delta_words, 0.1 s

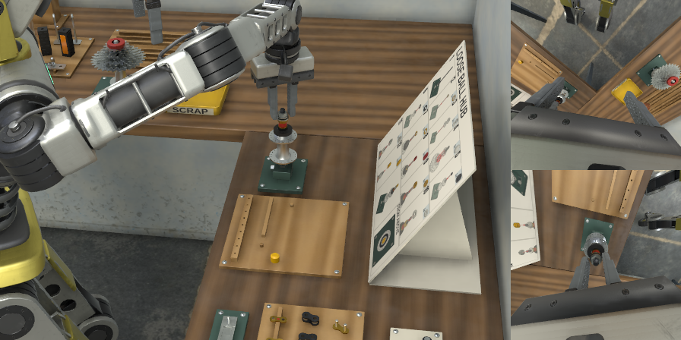R 26 893 1391, 0 100 0, -96 0 -28, 24. L -222 722 1439, 0 100 0, -37 0 93, 110. Base. Camera 1046, -2 60 80, 100 3 0

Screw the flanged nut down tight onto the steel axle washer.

R up 1 ccw 27 L right 0 B500500500
